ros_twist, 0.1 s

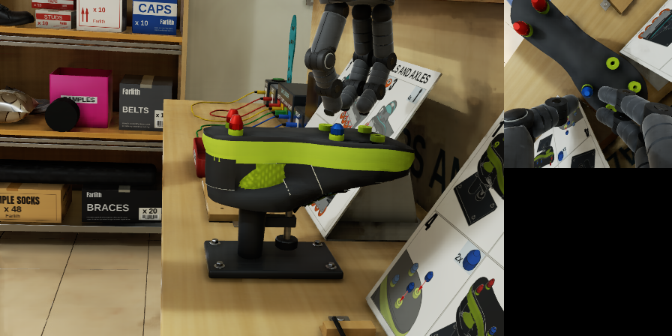R 702 -173 241, -1 0 -100, 78 62 -1, 24, tips 0 -24 176, 15 22 178, -15 22 178. Base. Camera 473 -968 359, 14 96 -26, 99 -13 7

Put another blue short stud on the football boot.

twist: {linear: {x: 0.001, y: 0.021, z: 0.042}, angular: {x: 0.00, y: 0.00, z: 0.00}}
gripper: {position: 0.024}
thumb: {thumb_x: 0.000, thumb_y: 0.000, thumb_z: 0.000}
index: {index_x: 0.000, index_y: 0.000, index_z: 0.000}
middle: {middle_x: 0.000, middle_y: 0.000, middle_z: 0.000}
cmd_vel: {linear: {x: 0.000, y: 0.000}, angular: {z: 0.00}}
